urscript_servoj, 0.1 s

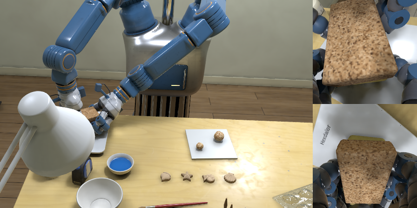R joints -5 69 -49 59 34 66 118, 589 -308 82, -6 11 -99, -86 -51 0, 57, tips 0 -40 116, 15 39 117, -15 40 117. L joints -6 85 29 78 2 -11 13, 558 -258 49, 42 -72 -56, -90 -41 -15, 62, tips 0 38 116, 15 -56 118, -16 -38 118. Torso joints 301. Camera 1486 -80 754, -83 3 -56, 0 100 5
servoj([-0.0937, 1.1986, -0.8580, 1.0229, 0.5921, 1.1448, 2.0564]) # right
rq_move(129) # right
set_thumb([0.000, -0.040, 0.116]) # right
set_index([0.015, 0.039, 0.117]) # right
set_middle([-0.015, 0.040, 0.117]) # right
servoj([-0.0990, 1.4806, 0.5072, 1.3660, 0.0402, -0.1989, 0.2337]) # left
rq_move(117) # left
set_thumb([0.000, 0.038, 0.116]) # left
set_index([0.015, -0.056, 0.118]) # left
set_middle([-0.016, -0.038, 0.118]) # left
set_torso([0.301])

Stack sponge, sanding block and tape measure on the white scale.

servoj([-0.0927, 1.1995, -0.8577, 1.0204, 0.5921, 1.1453, 2.0570]) # right
rq_move(162) # right
set_thumb([0.000, -0.028, 0.113]) # right
set_index([0.015, 0.030, 0.115]) # right
set_middle([-0.015, 0.030, 0.116]) # right
rq_move(122) # left
set_thumb([0.000, 0.037, 0.116]) # left
set_index([0.015, -0.057, 0.117]) # left
set_middle([-0.015, -0.035, 0.117]) # left
